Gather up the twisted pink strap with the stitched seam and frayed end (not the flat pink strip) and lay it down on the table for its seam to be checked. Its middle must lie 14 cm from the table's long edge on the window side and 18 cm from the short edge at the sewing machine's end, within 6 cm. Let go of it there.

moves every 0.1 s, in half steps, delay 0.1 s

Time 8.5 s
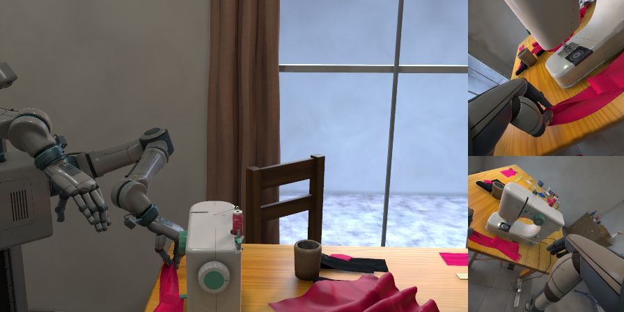C515 R418611542500600500594500465093t515490622i521603619m504605623r487605619l472601598e316562586 L459665603503600500400503496000t517456617i523445621m504451622r488452620l472450606e439605689

L504446503e494484505
L503440501501500497500e493482504
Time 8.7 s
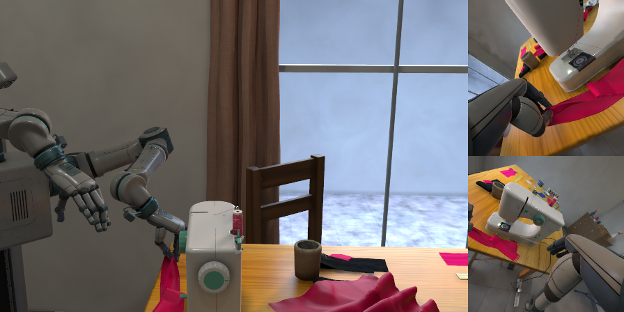C515 R418611542500600500594500465093t515490622i521603619m504605623r487605619l472601598e316562586 L459661603504600500400504496000t517456617i523445621m504451622r488452620l472450606e438605690

L501438502e493482504
L502436504501500497500e492480502
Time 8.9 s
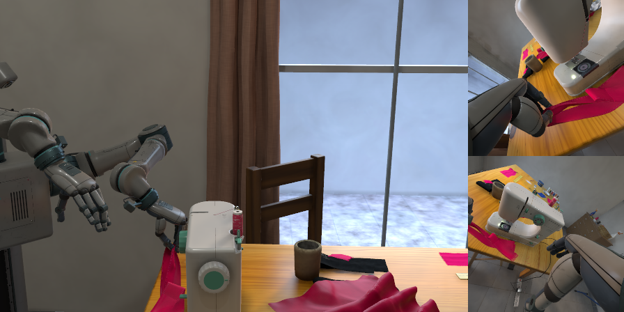C515 R418611542500600500594500465093t515490622i521603619m504605623r487605619l472601598e316562586 L459653603505600500400505496000t517456617i523445621m504451622r488452620l472450606e437603690

L504436504e491480505
L505436506501500497500e491482505
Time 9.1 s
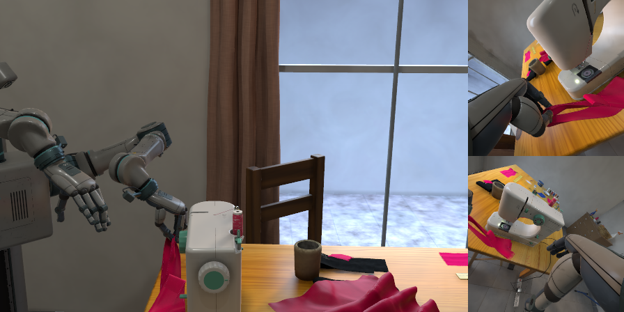C515 R418611542500600500594500465093t515490622i521603619m504605623r487605619l472601598e316562586 L460646604506600500400506496000t517456617i523445621m504451622r488452620l472450606e437601691

L504436504e492482502
L504440504499500498500
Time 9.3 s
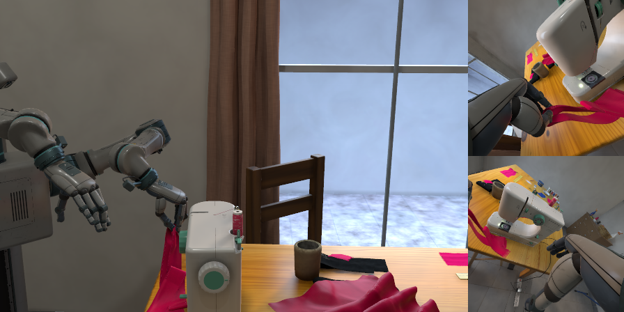C515 R418611542500600500594500465093t515490622i521603619m504605623r487605619l472601598e316562586 L460641604507600500400507496000t517456617i523445621m504451622r488452620l472450606e436599691

L504442504499500498500
L503446505501500497500
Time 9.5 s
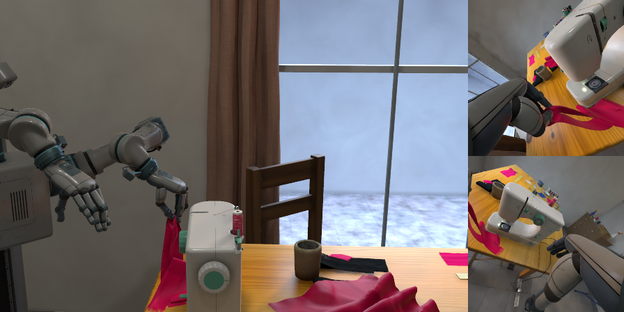C515 R418611542500600500594500465093t515490622i521603619m504605623r487605619l472601598e316562586 L461632605508600500400508496000t517456617i523445621m504451622r488452620l472450606e435597692

L502450504
L503456501501500497500
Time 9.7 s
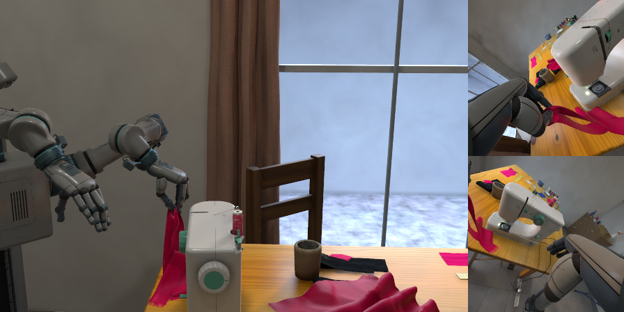C515 R418611542500600500594500465093t515490622i521603619m504605623r487605619l472601598e316562586 L461626605509600500400509496000t517456617i523445621m504451622r488452620l472450606e434594692

L503462501
L504470503e498494496
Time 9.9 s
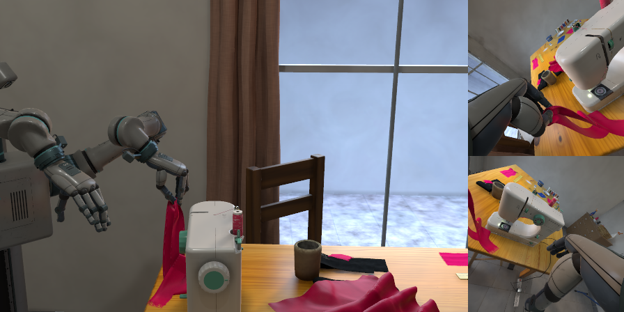C515 R418611542500600500594500465093t515490622i521603619m504605623r487605619l472601598e316562586 L461621605509600500401509496000t517456617i523445621m504451622r488452620l472450606e433592691

L503482501
hold
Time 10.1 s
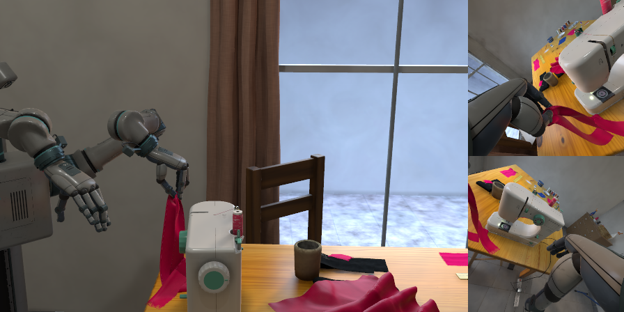C515 R418611542500600500594500465093t515490622i521603619m504605623r487605619l472601598e316562586 L462618606510600500401510496000t517456617i523445621m504451622r488452620l472450606e432591691

L500500500
hold
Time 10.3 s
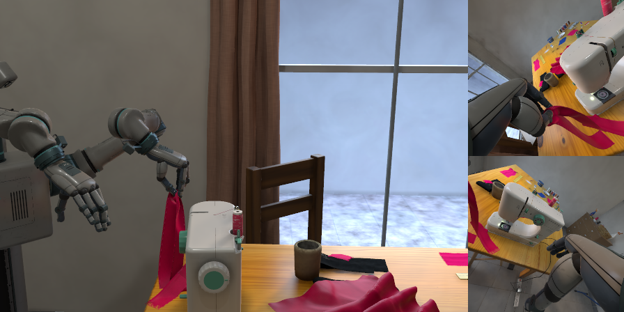C515 R418611542500600500594500465093t515490622i521603619m504605623r487605619l472601598e316562586 L462617606510600500401510496000t517456617i523445621m504451622r488452620l472450606e432591691

hold
hold
hold
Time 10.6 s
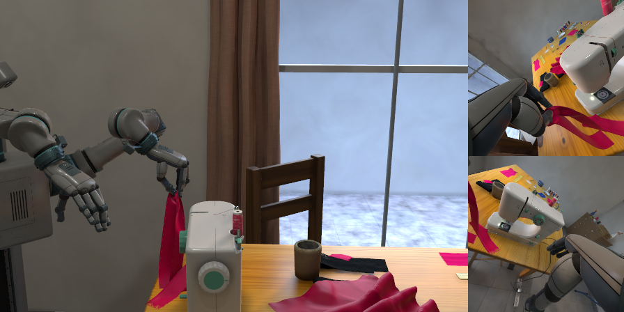C515 R418611542500600500594500465093t515490622i521603619m504605623r487605619l472601598e316562586 L462617606510600500401510496000t517456617i523445621m504451622r488452620l472450606e432591691

L500490500499500498500
L501478502498502496500
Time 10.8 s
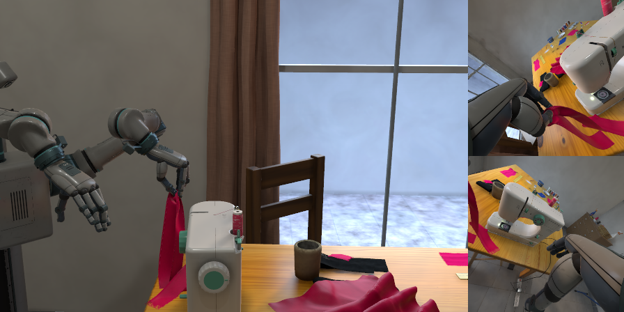C515 R418611542500600500594500465093t515490622i521603619m504605623r487605619l472601598e316562586 L462617606510600500401510496000t517456617i523445621m504451622r488452620l472450606e432591691

L501472502498506496500
L501470502497506495500
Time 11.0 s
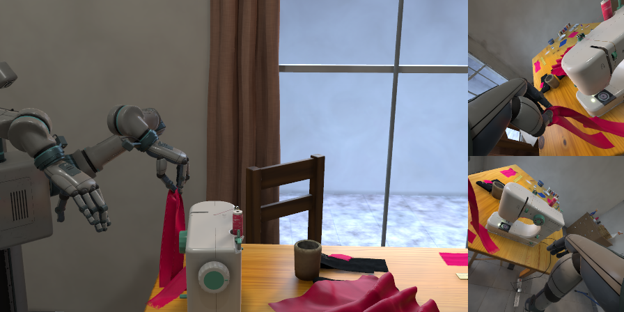C515 R418611542500600500594500465093t515490622i521603619m504605623r487605619l472601598e316562586 L462614606511599500401511497000t517456617i523445621m504451622r488452620l472450606e432591691

L502466504499506494500
L502460504499508494500
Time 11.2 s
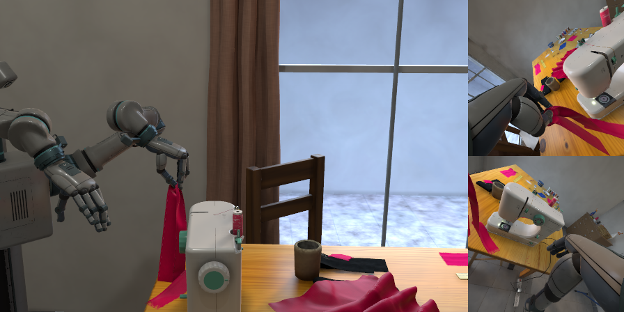C515 R418611542500600500594500465093t515490622i521603619m504605623r487605619l472601598e316562586 L462611606513599498401513499000t517456617i523445621m504451622r488452620l472450606e431591692

L501456502498508492500
L501454502498508492500e499500503
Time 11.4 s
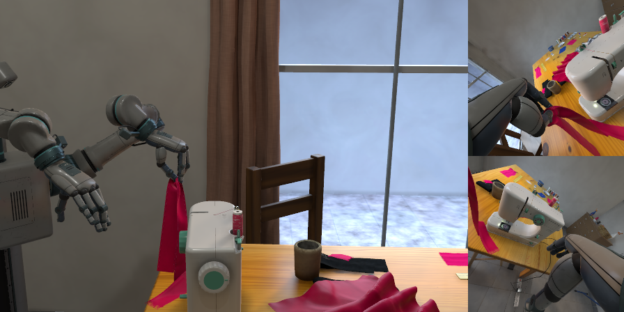C515 R418611542500600500594500465093t515490622i521603619m504605623r487605619l472601598e316562586 L463606606516599498401516502000t517456617i523445621m504451622r488452620l472450606e431590692

L502450504498510492500e501502502
L504450503496510493500
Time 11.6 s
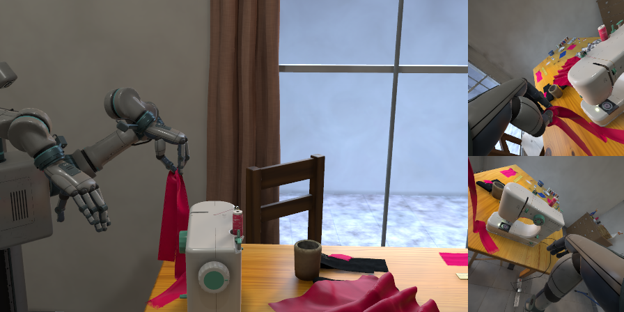C515 R418611542500600500594500465093t515490622i521603619m504605623r487605619l472601598e316562586 L463601607518598497402519505000t517456617i523445621m504451622r488452620l472450606e431590692

L504446503495510491500
L502444504497510490500
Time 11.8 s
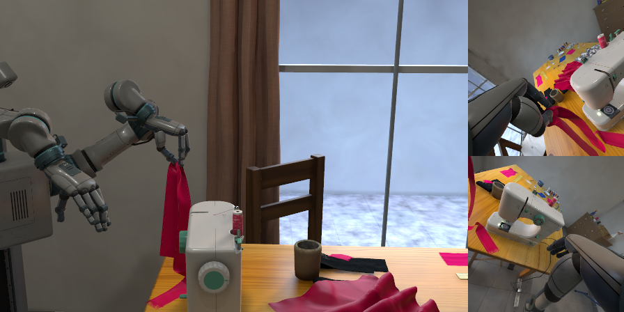C515 R418611542500600500594500465093t515490622i521603619m504605623r487605619l472601598e316562586 L463597607520598495402521508000t517456617i523445621m504451622r488452620l472450606e431589693

L504442503497510490500
L505442502497512490500
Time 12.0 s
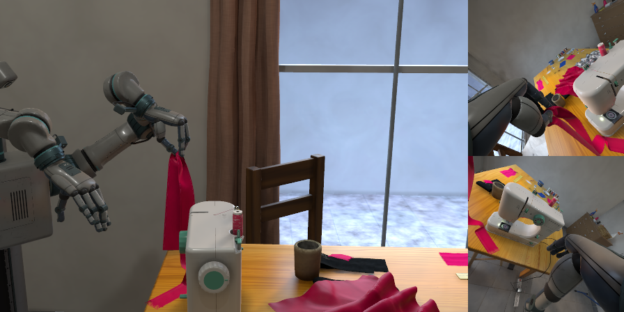C515 R418611542500600500594500465093t515490622i521603619m504605623r487605619l472601598e316562586 L464589607524597493404525512000t517456617i523445621m504451622r488452620l472450606e430588693

L506440504497512490500e499498498
L505440506496512488500e500500496
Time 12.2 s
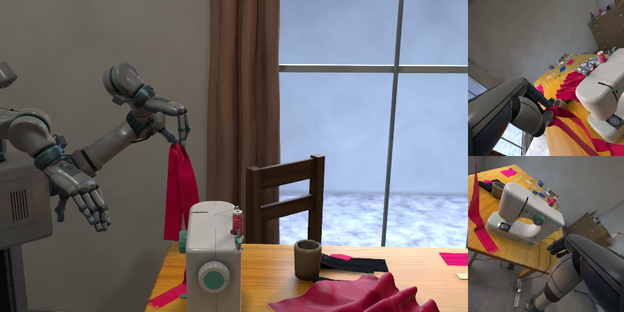C515 R418611542500600500594500465093t515490622i521603619m504605623r487605619l472601598e316562586 L464584607527596491405528515000t517456617i523445621m504451622r488452620l472450606e429587693

L505440506496512488500
L504440504497512490500
